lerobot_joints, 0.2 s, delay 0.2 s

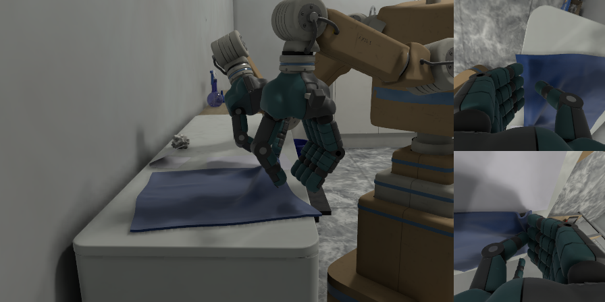R joints 56 18 87 57 -112 -107, 639 -82 60, 5 55 -83, -80 52 29, 0, tips 0 -14 179, 43 7 183, 14 7 183, -14 7 183, -43 7 183. L joints 84 7 43 15 -110 169, 745 79 64, 4 -2 -100, 86 -50 4, 23, tips 0 26 181, 43 -23 183, 14 -23 183, -14 -23 183, -43 -23 183. Torso joints 246. Camera 1286 561 292, -61 -75 -25, -77 64 -4
{"right_j1.pos": 55.6, "right_j2.pos": 18.4, "right_j3.pos": 87.5, "right_j4.pos": 56.7, "right_j5.pos": -111.6, "right_j6.pos": -107.2, "right_grip.pos": 0, "right_thumb_x.pos": 0.0, "right_thumb_y.pos": -13.7, "right_thumb_z.pos": 179.5, "right_index_x.pos": 42.7, "right_index_y.pos": 6.8, "right_index_z.pos": 183.3, "right_middle_x.pos": 14.2, "right_middle_y.pos": 6.8, "right_middle_z.pos": 183.3, "right_ring_x.pos": -14.2, "right_ring_y.pos": 6.8, "right_ring_z.pos": 183.3, "right_little_x.pos": -42.7, "right_little_y.pos": 6.7, "right_little_z.pos": 183.2, "left_j1.pos": 83.9, "left_j2.pos": 7.0, "left_j3.pos": 42.9, "left_j4.pos": 15.0, "left_j5.pos": -110.1, "left_j6.pos": 168.8, "left_grip.pos": 14, "left_thumb_x.pos": 0.0, "left_thumb_y.pos": 25.7, "left_thumb_z.pos": 180.6, "left_index_x.pos": 42.7, "left_index_y.pos": -22.7, "left_index_z.pos": 183.0, "left_middle_x.pos": 14.2, "left_middle_y.pos": -22.7, "left_middle_z.pos": 183.0, "left_ring_x.pos": -14.2, "left_ring_y.pos": -22.7, "left_ring_z.pos": 183.0, "left_little_x.pos": -42.7, "left_little_y.pos": -22.7, "left_little_z.pos": 183.0, "t1.pos": 245.5}

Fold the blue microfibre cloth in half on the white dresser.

{"right_j1.pos": 55.6, "right_j2.pos": 18.4, "right_j3.pos": 87.5, "right_j4.pos": 56.7, "right_j5.pos": -111.6, "right_j6.pos": -107.2, "right_grip.pos": 0, "right_thumb_x.pos": 0.0, "right_thumb_y.pos": 11.1, "right_thumb_z.pos": 166.6, "right_index_x.pos": 42.7, "right_index_y.pos": -4.8, "right_index_z.pos": 178.0, "right_middle_x.pos": 14.2, "right_middle_y.pos": -4.8, "right_middle_z.pos": 178.0, "right_ring_x.pos": -14.2, "right_ring_y.pos": -4.8, "right_ring_z.pos": 178.1, "right_little_x.pos": -42.7, "right_little_y.pos": -4.8, "right_little_z.pos": 178.0, "left_j1.pos": 84.3, "left_j2.pos": 6.4, "left_j3.pos": 36.8, "left_j4.pos": 14.5, "left_j5.pos": -106.6, "left_j6.pos": 167.6, "left_grip.pos": 15, "left_thumb_x.pos": 0.0, "left_thumb_y.pos": 25.8, "left_thumb_z.pos": 180.2, "left_index_x.pos": 42.7, "left_index_y.pos": -23.1, "left_index_z.pos": 183.1, "left_middle_x.pos": 14.2, "left_middle_y.pos": -23.1, "left_middle_z.pos": 183.1, "left_ring_x.pos": -14.2, "left_ring_y.pos": -23.1, "left_ring_z.pos": 183.1, "left_little_x.pos": -42.7, "left_little_y.pos": -23.1, "left_little_z.pos": 183.1, "t1.pos": 245.5}
